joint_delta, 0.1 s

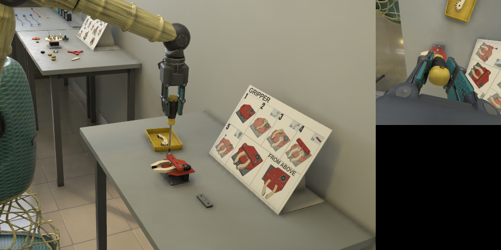R joints 161 12 21 100 -19 -67 101, 689 -142 241, 0 0 -100, 97 23 0, 31. Torso joints 405. Base. Camera 626 -1440 769, 8 91 -41, 100 -6 7

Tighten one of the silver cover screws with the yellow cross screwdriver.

R478550558499436472304469 B500500500
